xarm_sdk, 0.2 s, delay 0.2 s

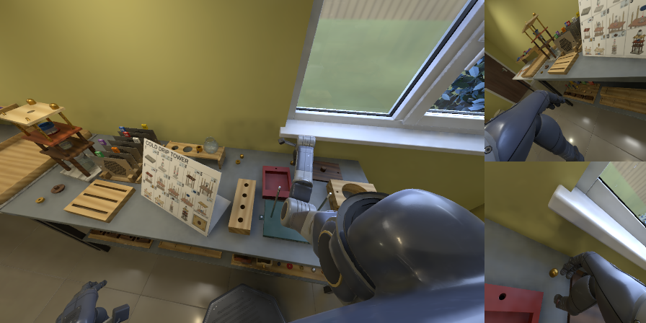R 541 -572 77, 0 1 -100, 64 -77 -1, 38, tips 15 20 124, 24 73 126, 6 74 125, -10 40 66, -21 40 59. L 296 294 107, 12 4 -99, -95 -28 -13, 96, tips 15 12 123, 21 -106 124, 4 -106 125, -13 -107 122, -28 -104 102. Base. Head -26 46. Camera 105 -37 713, 63 -30 -72, -44 -90 0
right.set_servo_cartesian([541.4, -572.1, 77.3, -179.7, -0.1, 40.0])
right.set_gripper_position(341)
right.move_thumb(14.8, 20.0, 124.4)
right.move_index(24.0, 73.3, 125.9)
right.move_middle(6.3, 73.7, 125.5)
right.move_ring(-9.6, 40.2, 65.8)
right.move_little(-21.2, 39.5, 59.3)
left.set_servo_cartesian([296.4, 294.0, 106.9, -172.6, -0.1, -73.5])
left.set_gripper_position(850)
left.move_thumb(15.1, 12.1, 123.1)
left.move_index(21.1, -105.7, 124.2)
left.move_middle(4.0, -106.2, 125.3)
left.move_ring(-12.5, -106.9, 121.6)
left.move_little(-28.1, -104.4, 102.2)
base.move(0.0, 0.0, 0.0)
head.move(-25.8, 45.7)

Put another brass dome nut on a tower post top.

right.set_servo_cartesian([562.3, -581.9, 60.9, -180.1, 0.1, 52.6])
right.set_gripper_position(336)
right.move_thumb(15.1, 20.2, 124.5)
right.move_index(24.4, 73.0, 125.9)
right.move_ring(-9.7, 40.2, 65.4)
right.move_little(-21.0, 39.5, 59.2)
left.set_servo_cartesian([296.4, 294.0, 106.8, -172.5, -0.1, -73.5])
left.move_thumb(15.0, 12.0, 123.1)
base.move(0.1, 0.2, 0.0)
